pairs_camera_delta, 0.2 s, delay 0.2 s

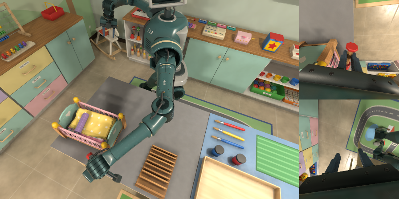R -304 -481 1136, -21 58 78, 97 4 23, 55. L -226 296 681, -28 37 88, -65 60 -46, 14. Base. Camera 846, 4 -59 -81

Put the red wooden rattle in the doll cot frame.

R: position x=+0 y=+0 z=+0 | L: position x=+4 y=-57 z=-43 rotation rx=-0.1 ry=-0.3 rz=-0.4 grip=-5 | base forward=+0 left=+0 turn_left=+0.0
